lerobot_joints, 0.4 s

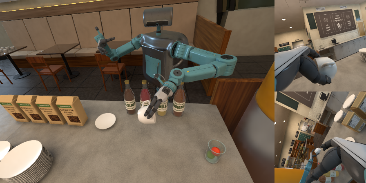R joints 67 29 -26 104 -80 62 -84, 476 -32 450, -34 92 17, 82 38 -43, 96, tips 15 -12 123, 21 106 124, 4 106 125. L joints 119 87 -114 114 23 -45 104, 566 466 264, 67 -12 -73, -64 -59 -50, 70, tips 15 -5 125, 20 -88 126, 4 -92 125. Torso joints 330. Camera 826 798 685, -43 -69 -58, -80 59 -9
{"right_j1.pos": 67.4, "right_j2.pos": 29.3, "right_j3.pos": -26.0, "right_j4.pos": 103.7, "right_j5.pos": -80.2, "right_j6.pos": 61.7, "right_j7.pos": -83.6, "right_grip.pos": 100, "right_thumb_x.pos": 15.0, "right_thumb_y.pos": -11.9, "right_thumb_z.pos": 123.1, "right_index_x.pos": 21.2, "right_index_y.pos": 105.6, "right_index_z.pos": 124.3, "right_middle_x.pos": 4.0, "right_middle_y.pos": 106.1, "right_middle_z.pos": 125.3, "left_j1.pos": 118.7, "left_j2.pos": 87.0, "left_j3.pos": -113.7, "left_j4.pos": 114.3, "left_j5.pos": 22.7, "left_j6.pos": -44.6, "left_j7.pos": 104.3, "left_grip.pos": 73, "left_thumb_x.pos": 15.4, "left_thumb_y.pos": -4.9, "left_thumb_z.pos": 124.9, "left_index_x.pos": 20.2, "left_index_y.pos": -88.4, "left_index_z.pos": 125.8, "left_middle_x.pos": 3.6, "left_middle_y.pos": -91.9, "left_middle_z.pos": 125.4, "t1.pos": 330.1}

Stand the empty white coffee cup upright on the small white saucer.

{"right_j1.pos": 67.3, "right_j2.pos": 29.4, "right_j3.pos": -26.0, "right_j4.pos": 103.8, "right_j5.pos": -80.2, "right_j6.pos": 61.7, "right_j7.pos": -83.7, "right_grip.pos": 100, "right_thumb_x.pos": 15.0, "right_thumb_y.pos": -11.9, "right_thumb_z.pos": 123.1, "right_index_x.pos": 21.2, "right_index_y.pos": 105.6, "right_index_z.pos": 124.3, "right_middle_x.pos": 4.0, "right_middle_y.pos": 106.1, "right_middle_z.pos": 125.3, "left_j1.pos": 119.8, "left_j2.pos": 66.7, "left_j3.pos": -114.2, "left_j4.pos": 113.4, "left_j5.pos": 27.9, "left_j6.pos": -62.1, "left_j7.pos": 102.8, "left_grip.pos": 58, "left_thumb_x.pos": 18.5, "left_thumb_y.pos": -44.9, "left_thumb_z.pos": 117.8, "left_index_x.pos": 18.9, "left_index_y.pos": -63.5, "left_index_z.pos": 123.8, "left_middle_x.pos": 5.3, "left_middle_y.pos": -76.0, "left_middle_z.pos": 123.5, "t1.pos": 330.6}
